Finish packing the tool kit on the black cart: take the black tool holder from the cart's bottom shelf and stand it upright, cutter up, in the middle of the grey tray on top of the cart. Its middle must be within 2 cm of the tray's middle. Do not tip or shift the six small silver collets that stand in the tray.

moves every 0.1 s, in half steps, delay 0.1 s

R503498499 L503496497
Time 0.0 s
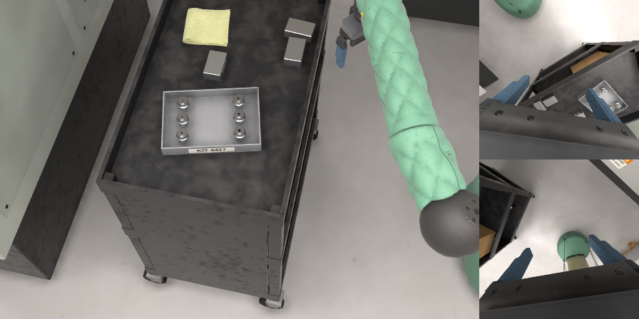C561 R648792575500600500584500554110e752780630 L560789482500600500416500446110e588746359

Le484522513
L503496499e473550512
L503498499e467570512
R503496499 Le467572516
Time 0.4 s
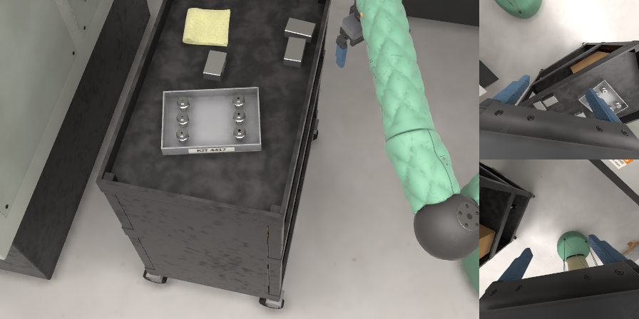C561 R648792575500600500584500554110e752780630 L560788482500600500416500446110e586751359

Le468570519
Le468570523
Le471566522
Le473566521
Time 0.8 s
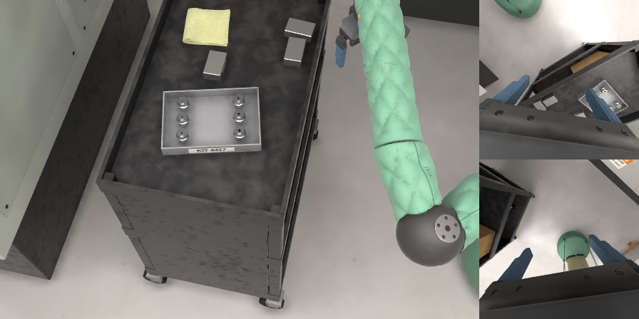C561 R648791575500600500584500554110e752779630 L560788482500600500416500446110e581763361

Le476562520
Le478556521
Le480550522
Le482542523
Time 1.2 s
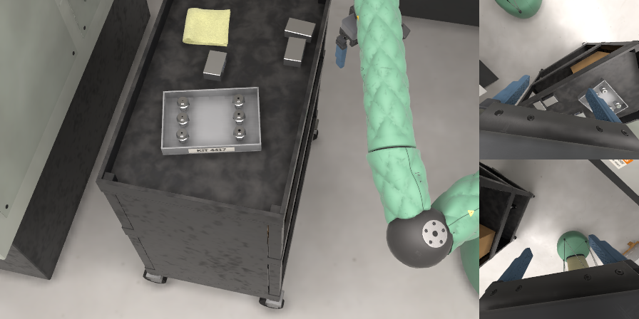C561 R648791575500600500584500554110e752779630 L560788482500600500416500446110e578772363

Le483540519
hold
Le487528516
hold
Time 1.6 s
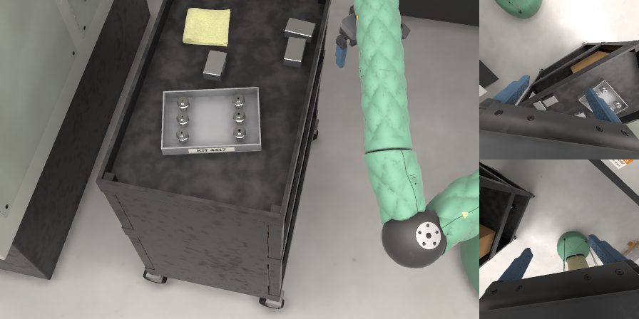C561 R648791575500600500584500554110e752779630 L560788482500600500416500446110e577776364

Le486526518
hold
hold
Le488516512
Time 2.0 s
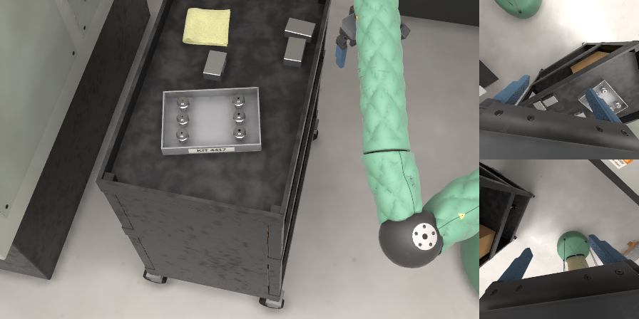C561 R648792575500600500584500554110e752779630 L560788482500600500416500446110e576779365

hold
hold
Le490514513
hold
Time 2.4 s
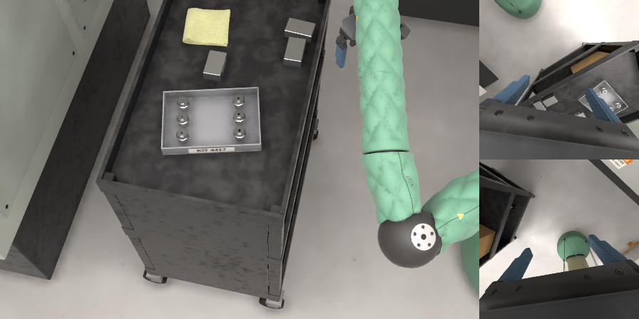C561 R648791575500600500584500554110e752779630 L560788482500600500416500446110e576780366

hold
hold
hold
Le492512509
hold
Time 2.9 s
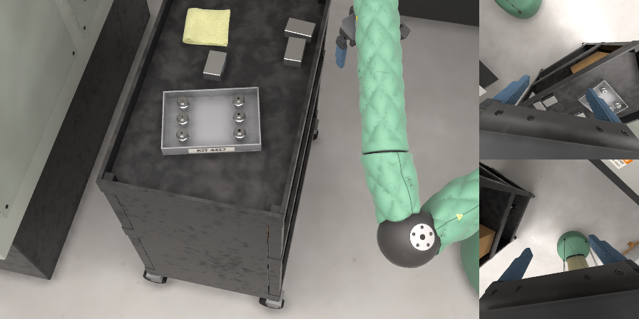C561 R648791575500600500584500554110e752780630 L560788482500600500416500446110e576781366

hold
hold
hold
Le492508509
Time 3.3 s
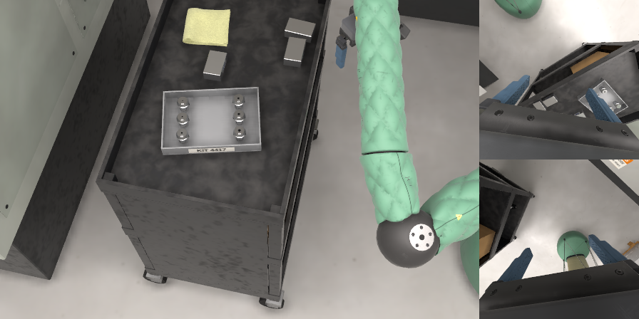C561 R648791575500600500584500554110e752780630 L560789482500600500416500446110e575782366

Le492508509
Le492508509
Le492508509
Le492508509
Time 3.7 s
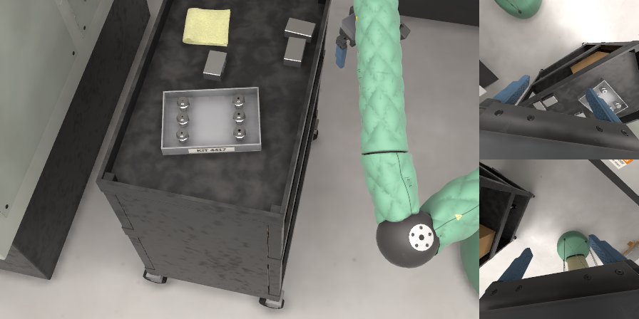C561 R648791575500600500584500554110e752780630 L560788482500600500416500446110e575782366

Le492508509
hold
Le494506508
Le494504508
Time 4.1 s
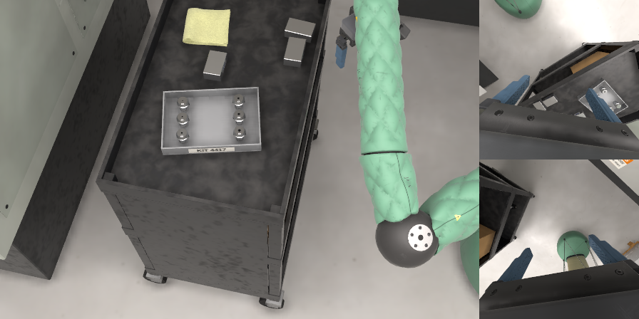C561 R648792575500600500584500554110e752780630 L560788482500600500416500446110e575783366

Le494504508
Le494504508
Le494506508
Le494506508
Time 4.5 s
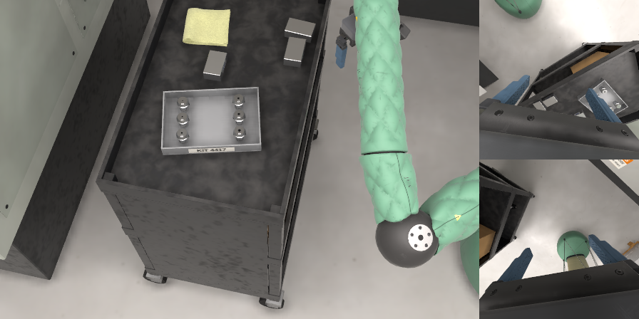C561 R648791575500600500584500554110e752780630 L560788482500600500416500446110e575783366

Le494504508
Le494504508
Le494504508
Le494504508
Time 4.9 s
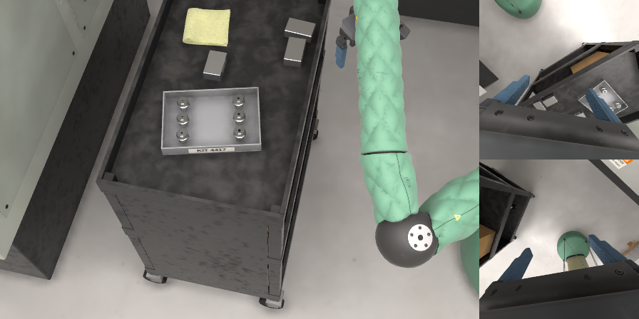C561 R648791575500600500584500554110e752780630 L560789482500600500416500446110e575783366

Le494504508
Le494504508
L504498500e494504508
L506500501499502502500e493504510
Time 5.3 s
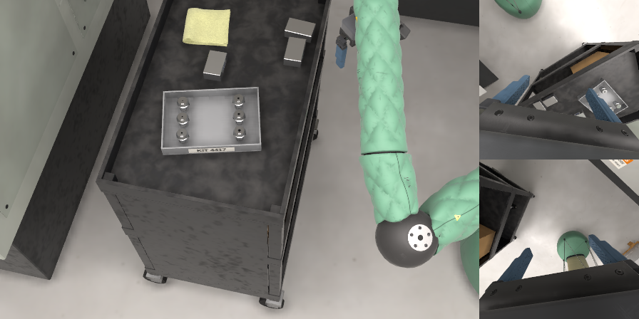C561 R648791575500600500584500554110e752780630 L560789482500600500416500446110e575783366

L510502502497504503500e491506511
L517508505496508505500e488506517
L523514508493512506500e486508522
L528520512491516507500e485508524
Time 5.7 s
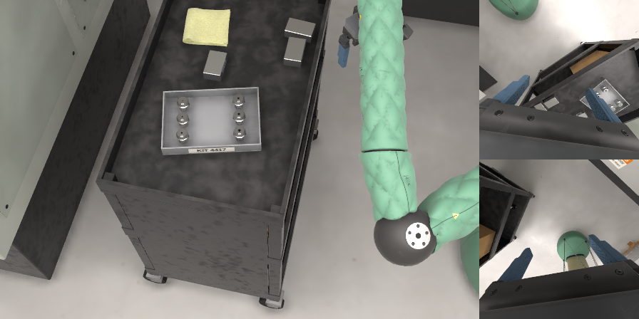C561 R648791575500600500584500554110e752780630 L562791483497600497414496450110e574783368

L529526515491518507500e485508530
L532532516487522510500e483508534
L533536519486524512500
L532540522486526512500
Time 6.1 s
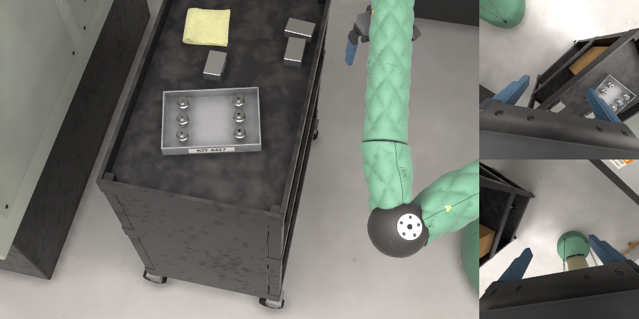C561 R648791575500600500584500554110e752779630 L568797487490599489408487464110e572784372

L529544523484526511500
L527548523484526511500
L526552526484528513500
L521552527484528513500
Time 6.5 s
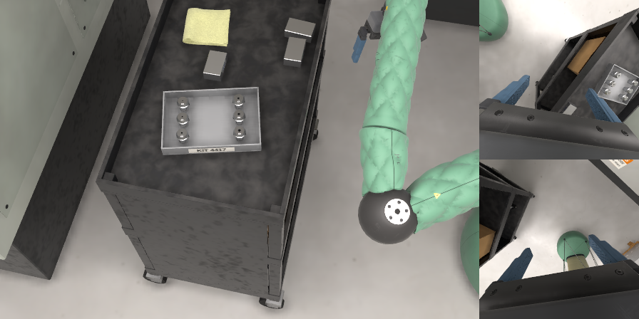C561 R648791575500600500584500554110e752779630 L573808492479596482404476484110e568786379

L518550525484528511500
L515550522484526511500
L511552520486526512500
L508552523486526512500
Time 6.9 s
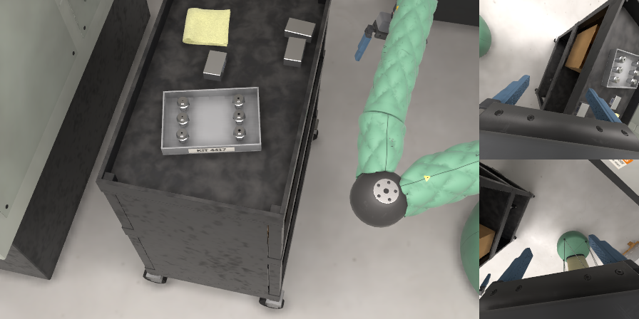C561 R648791575500600500584500554110e752779630 L576820498467591475406468507110e565785388

L506554522484526511500
L503554523484528513500
L503554523486528513500
L501554522486526512500
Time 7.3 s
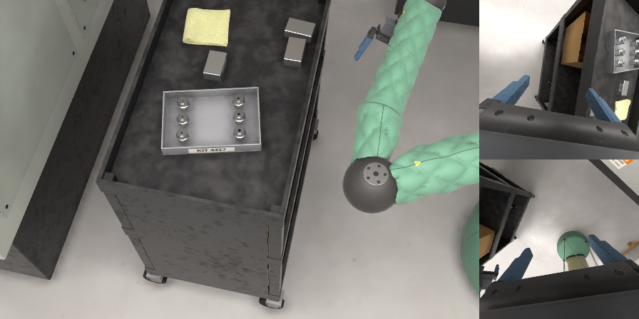C561 R648792575500600500584500554110e752779630 L577832503454585473412462530110e562787397

L499552522486526512500
L497554523484526511500
L495554522484526511500
L494554519486526512500e488468547
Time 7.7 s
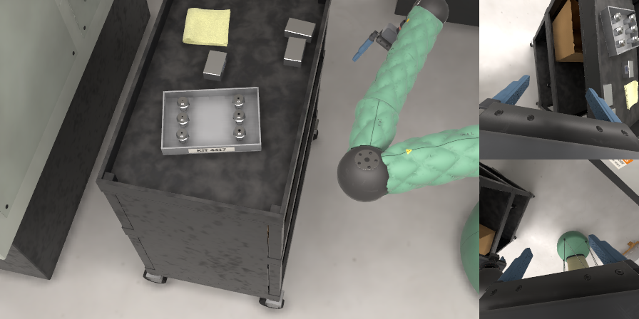C561 R648791575500600500584500554110e752779630 L576845508442578474423460550110e560791405

Re494504498 L494554519486528513500e489408565
L490558522483530514500
L486566522480534515500
L484566521480534515500
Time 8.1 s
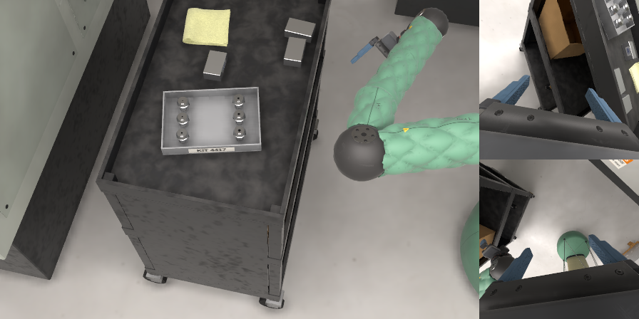C561 R648792575500600500584500554110e752779630 L575856512432570478437460567110e558785414

L488564517482530512500
L489556515484528511500
L492554514486526512500e495508546
Re494510499 L492554514486526512500e498510545
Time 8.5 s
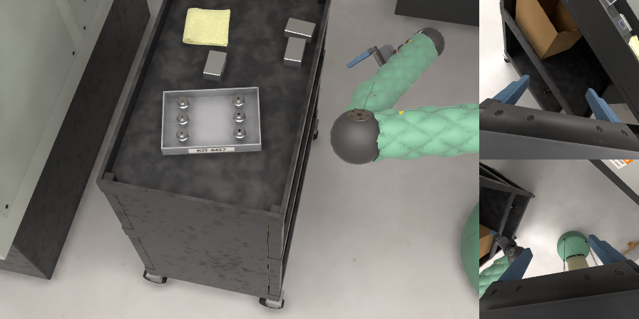C561 R648792575500600500584500554110e752779630 L571871516422561486458465584110e556785423

L491554516484528511500e498520540
L489556515484526511500
L487556514486526512500e500544520
L488558512486528512500e502560505
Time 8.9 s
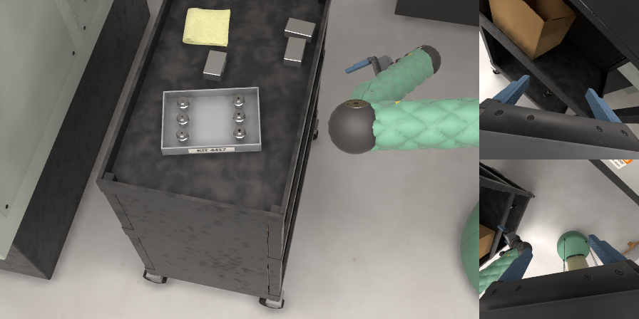C561 R648791576500600500584500554110e752779630 L569883520415552495478473594110e556788431

L489560510484528511500e503566497
L490556513484528511500e504556502
L491554511486526512500e505550504
L492554509486526512500e507556494
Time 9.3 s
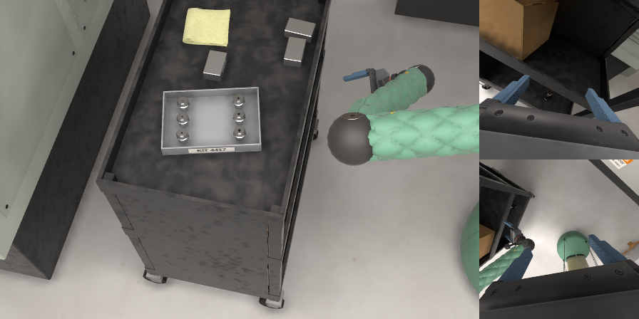C561 R648791575500600500584500554110e752779630 L566897522411546507499483599110e556800431

L491554507486526512500e508556491
L489548504487524510500e507540499
L491540505490520509500e504530500
L494534504491516507500e506532496
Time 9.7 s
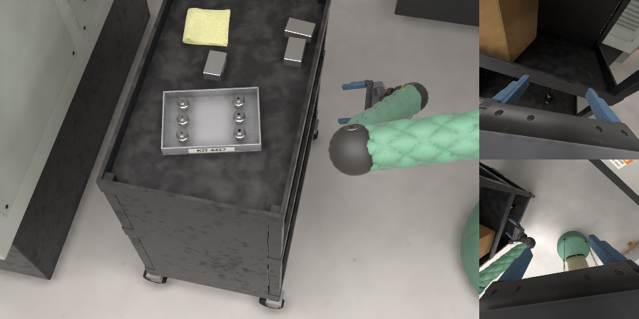C561 R648791575500600500584500554110e752779630 L564908524410540518518494598110e558809429

L495526502493514506500e505526498
L497516501496510505500
L500510500497506503500
hold
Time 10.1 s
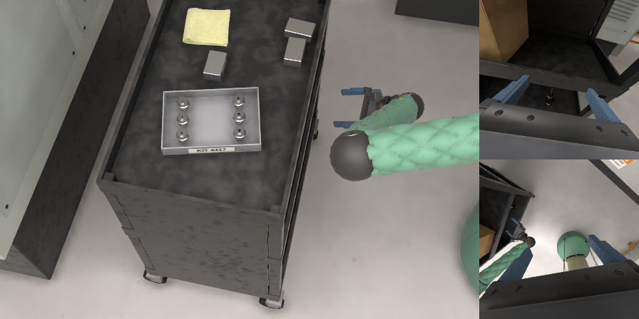C561 R648792575500600500584500554110e752779630 L563914524411537524526500597110e559814428

hold
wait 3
L503494499
L504492500
hold
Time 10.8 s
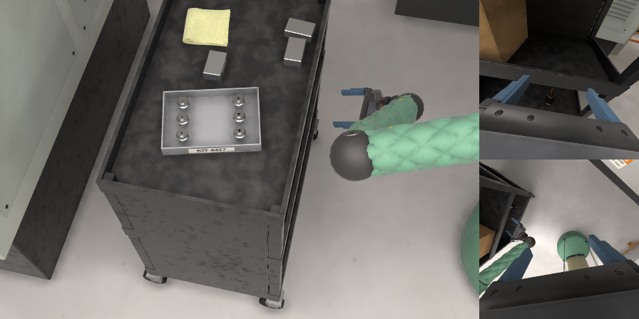C561 R648792575500600500584500554110e752779630 L563914524411538525527500596110e559814428

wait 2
R503500499 L501498498
R503506499 L501504498
R503514499e494522498 L503512499e501520507
R504522500e494532498 L502522501e499530506
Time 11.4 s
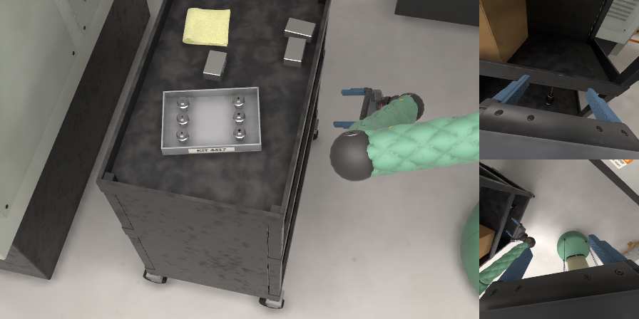C561 R648792575500600500584500554110e752780630 L563915524411538525527500596110e559814428

R504528500e494540498 L502528501e500538504
R503534499e494542498 L500534500e499540506
R503542499e494548498 L501542498e500546509
R503550499e496556500 L503550499e500552509
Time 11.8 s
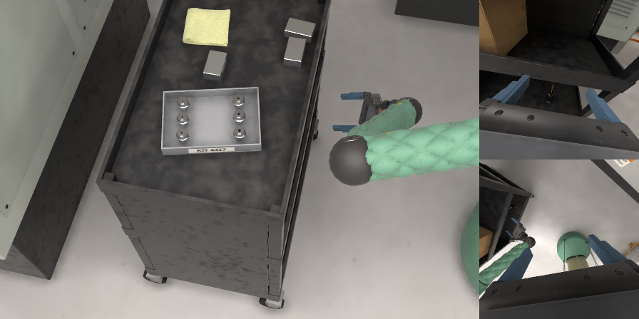C561 R648799575500600500584500554110e752787630 L563922524411538525527500596110e559821428

R503546499e496554500 L503546499e500550509
R503544499e496552498 L503542499e500548509
R504544500e496552498 L502542501e501548507
R503536499e496544498 L502534501e501542507
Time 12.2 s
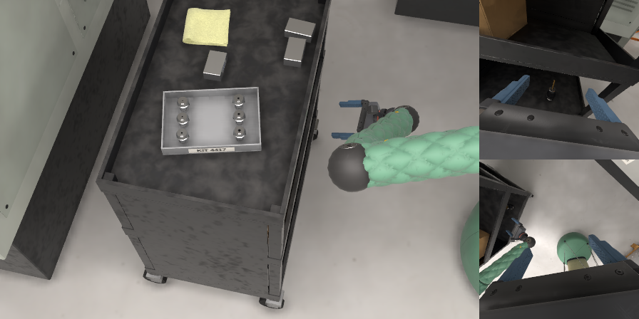C561 R648810575500600500584500554110e752797630 L563933524411538525527500596110e559831428

R503530499e494540498 L503530499e499538506
R503534499e494544498 L503534499e500542504
R503538499e496548498 L501536498e499544506
R503540499e496548498 L500538500e499544506
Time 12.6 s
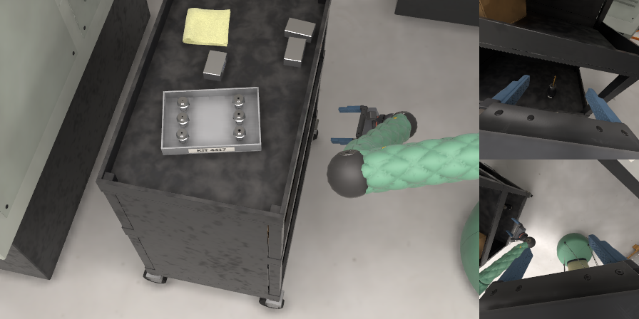C561 R648818575500600500584500554110e752805630 L563941524411538525527500596110e559840428

R503540499e496550498 L502540501e499548506
R503544499e496554498 L503544499e501550507
R503538499e494548498 L503536499e500544504
R503538499e496546498 L502536501e499544506
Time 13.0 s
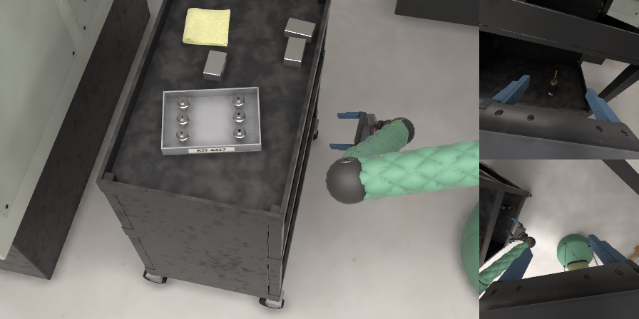C561 R648828575500600500584500554110e752815630 L563950524411538525527500596110e559849428

R503538499e496548498 L500538500e499546506
R504542500e496552498 L501542498e499550506
R503544499e496554498 L503544499e500550504
R503542499e496552498 L502542501e501550507
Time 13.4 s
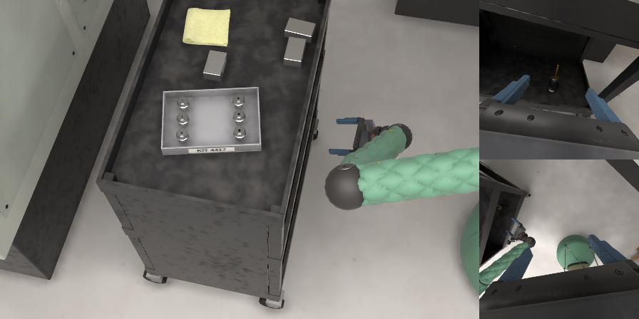C561 R648837575500600500584500554110e752824630 L563959524411538525527500596110e559858428

R503540499e496550498 L500540500e501546507
R503536499e496546498 L500534500e499542506
R503536499e496544498 L503534499e500542504
R503536499e496546498 L503536499e500544504
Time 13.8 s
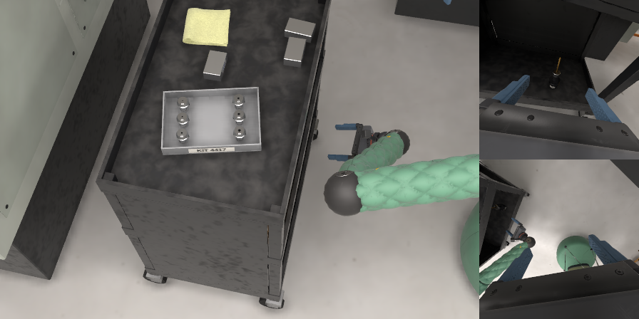C561 R648846575500600500584500554110e752833630 L563969524411538525527500596110e559867428

R503538499e496546498 L502538501e499544506
R503540499e496550498 L500540500e499546506
R502542501e496552498 L501542498e500548504
R502540501e496550498 L501538498e500548504
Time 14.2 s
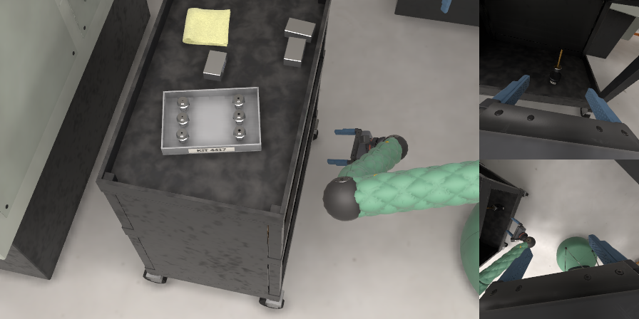C561 R648855575500600500584500554110e752842630 L563978524411538525527500596110e559876428

R503538499e496548498 L502536501e500546504
R503532499e494546498 L502532501e499544502
R503524499e494540498 L502524501e499536502
R503516499e494528498 L501516498e499524502
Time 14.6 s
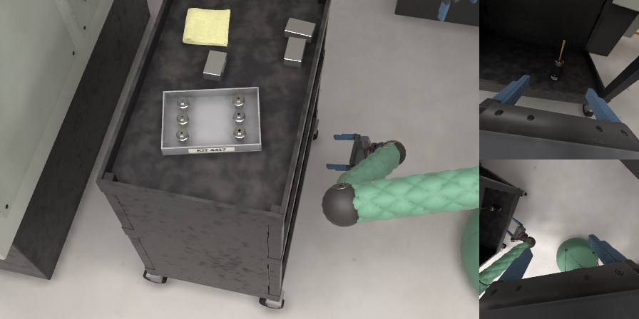C561 R648864575500600500584500554110e752851630 L563986524411538525527500596110e559886428

R503508499 L501508498e500514504
hold
hold
R503500499
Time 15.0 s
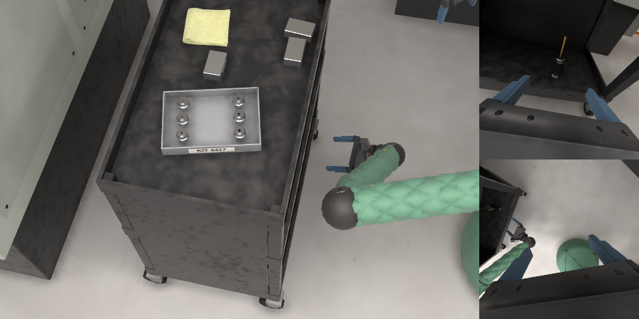C561 R648866575500600500584500554110e751854630 L563989524411538525527500596110e558888427

hold
hold
L495500502
L487502505
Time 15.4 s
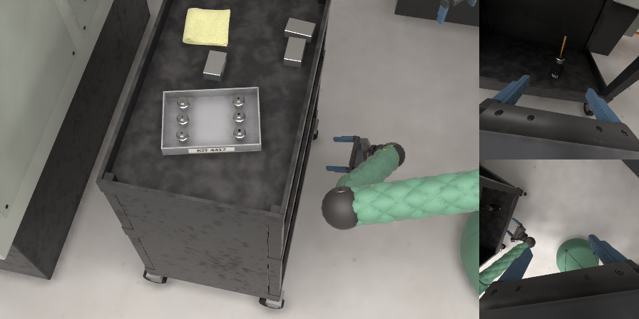C561 R648866575500600500584500554110e751854630 L563989524411538525527500596110e559889428

L475508507501500503500
L466512509
L454516511501500503500
L446518514502500505500
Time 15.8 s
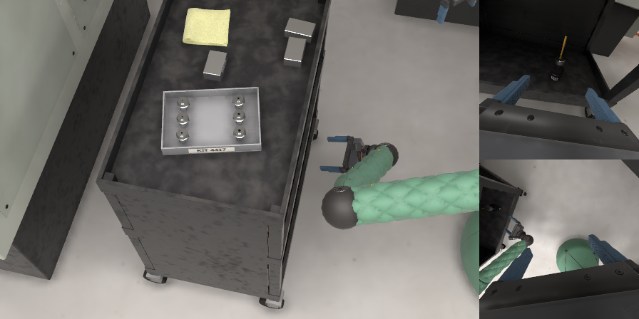C561 R648867575500600500584500554110e751854630 L557992526410536525527500596110e559889428

L443520515
L443520517501500503500e501510522
L443518517502500505500e500508524
L443518517e501510527
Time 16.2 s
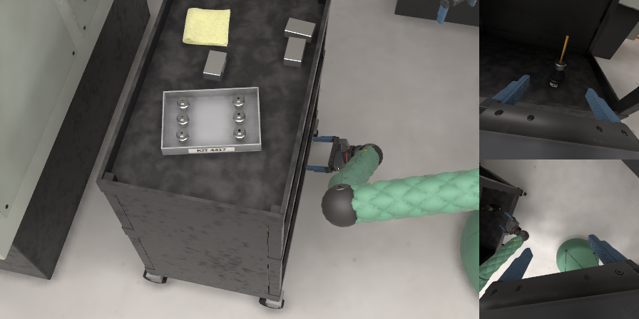C561 R648867575500600500584500554110e751854630 L544997529409533525526500596110e559890430

L443518517500500504500
L445516516500500504500
L448516515503502503500
L451514513503502503500
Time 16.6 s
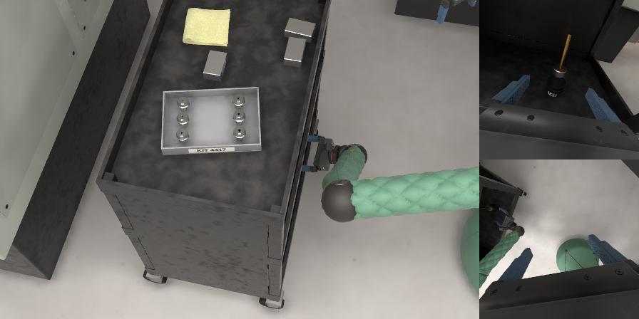C561 R648867575500600500584500554110e751854630 L532999533408530525526500596110e559892434

L458510512501500503500
L467506510
L477502508499500502500
L486500503
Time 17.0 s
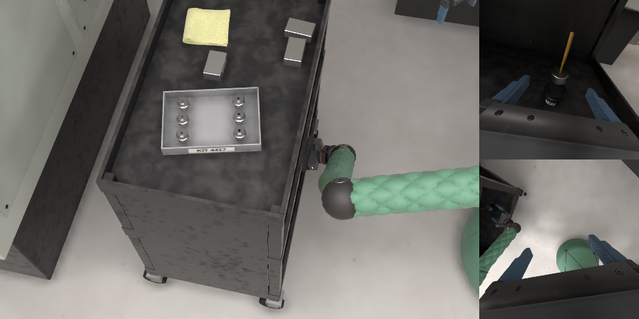C561 R648867576500600500584500554110e752854630 L523999535408528526527499596110e559894437

L495498502
hold
hold
hold
L495498502502500501495
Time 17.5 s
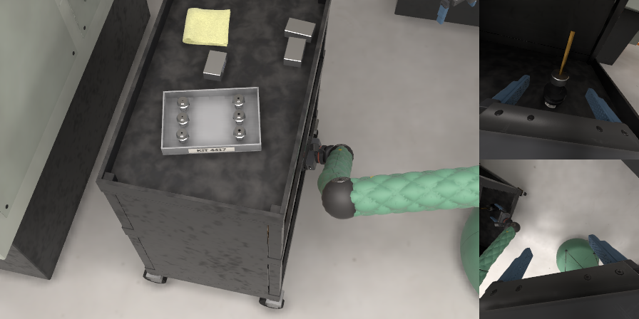C561 R648867575500600500584500554110e752854630 L522999535407528526527500596110e560894438

L488500503502500501489e502506516
L478502506e502506520
L473504508500500500487
L469506506
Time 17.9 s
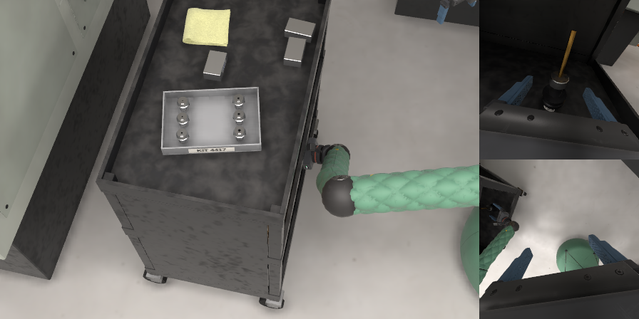C561 R648867576500600500584500554110e752854630 L518999537407527526527499596093e560894439

L466506507500500500492
L467506510
L470504509500500500491
L474502509
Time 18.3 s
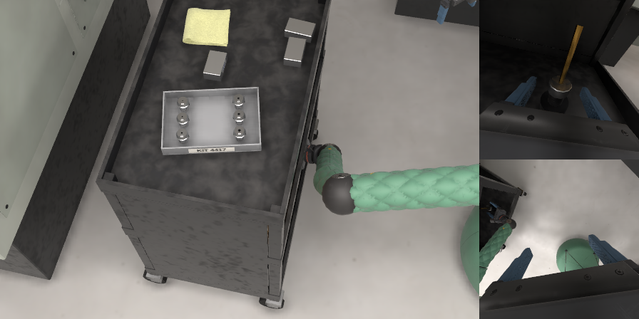C561 R648867575500600500584500554110e752854630 L511999538407527526527499596077e560896441

L480502506500500500492
L485500504
L490498502
L496496500
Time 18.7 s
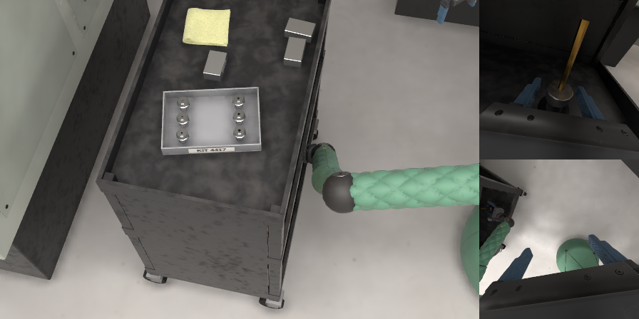C561 R648867575500600500584500554110e752854630 L506999540407528526527499596069e560897443

hold
L501496498499500502460
L500496500499500502460
L500496500500500500460
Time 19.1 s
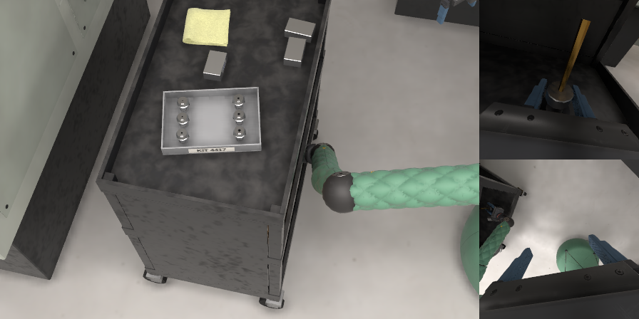C561 R648867575500600500584500554110e752854630 L506999540407527526527500596040e560897443

L502496501500500500490
L502496501500500500490
L500496500500500500490
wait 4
L502492501
L502490501
L503482499
L503474499e498492504
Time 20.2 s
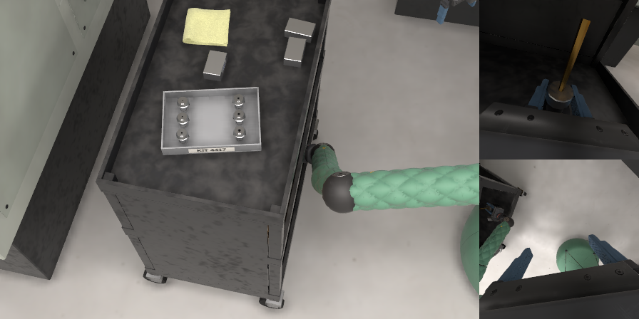C561 R648867576500600500584500554110e752854630 L506999540407527526527500596040e560897443

L503466499e497488501
L504462500e497486497
L511458496
L512454497
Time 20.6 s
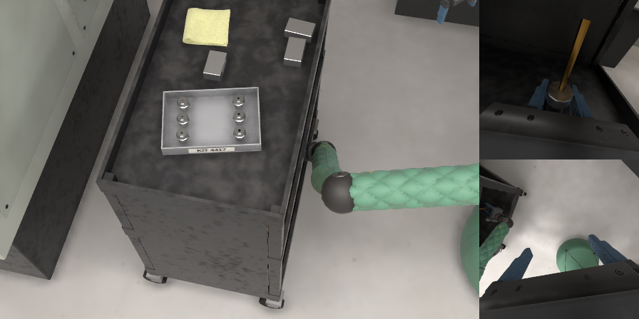C561 R648867575500600500584500554110e752854630 L507999539407528526527500596040e559893441

L519452495
L525454493
L532456492
L539458491
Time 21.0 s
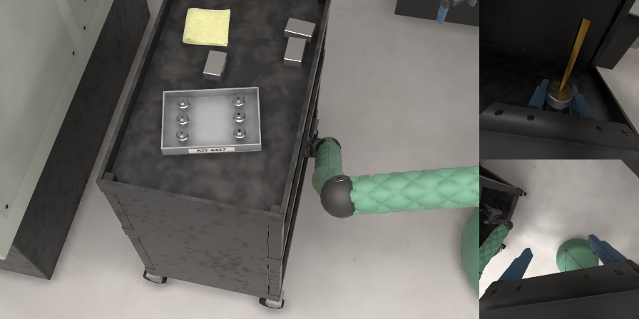C561 R648867575500600500584500554110e752854630 L511996538407528526527500596040e558889436

L546464489
L548468486e499494493
L550472485e499494497
L554474486
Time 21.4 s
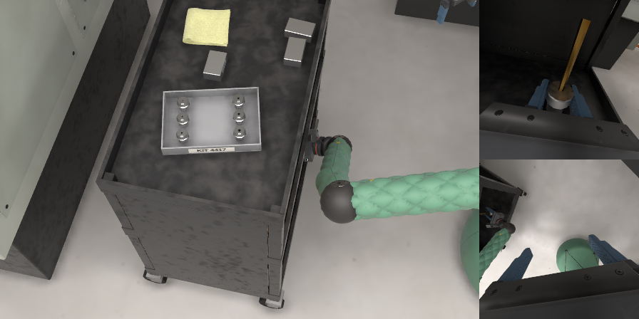C561 R648867575500600500584500554110e752854630 L520990536407528526527500596040e558886431

L555480484
L553482484
L552482485
L554482486
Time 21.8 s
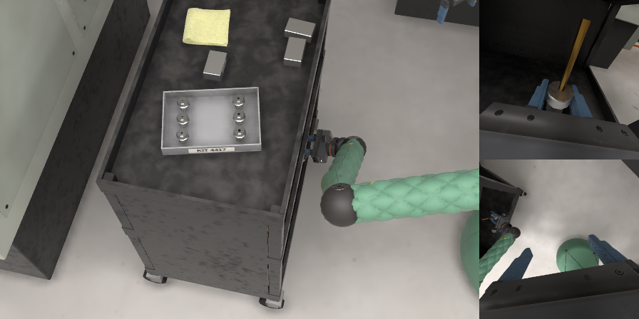C561 R648867575500600500584500554110e752854630 L531986533407528526527500596040e558885428

L556484487
L557484485e500504509
L557486485
L557488485
